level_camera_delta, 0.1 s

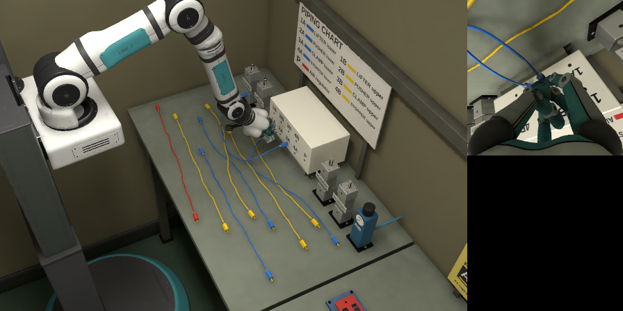R 126 1308 1338, 55 78 31, 67 -63 38, 21, tips 0 32 92, 10 -1 145, -3 -9 125, 8 -13 108, -10 -4 145. Base. Camera 1398, 0 73 68, 100 0 0

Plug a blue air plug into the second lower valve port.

R503509503498494503507t500497508i489500494m492494487r505497486l509501495 B500500500
